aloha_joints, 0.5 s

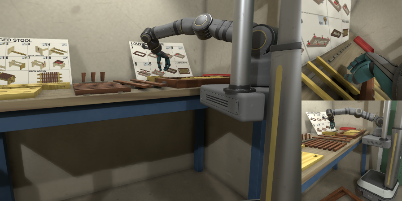R joints -29 65 34 36 -68 98 124, 561 264 879, 17 2 -99, 28 -96 3, 14, tips 13 26 104, 18 53 105, 3 52 105. Torso joints 455. Base. Camera -605 500 893, 98 -13 -17, -14 -99 -2
[-0.502, 1.131, 0.601, 0.637, -1.192, 1.713, 2.168, 0.17, 0.013, 0.026, 0.104, 0.018, 0.053, 0.105, 0.003, 0.052, 0.105, 0.455, 0.000, 0.000, 0.000]

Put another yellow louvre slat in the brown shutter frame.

[-0.527, 1.193, 0.577, 0.575, -1.197, 1.700, 2.245, 0.17, 0.013, 0.026, 0.104, 0.018, 0.053, 0.105, 0.003, 0.052, 0.105, 0.455, 0.000, 0.000, 0.000]
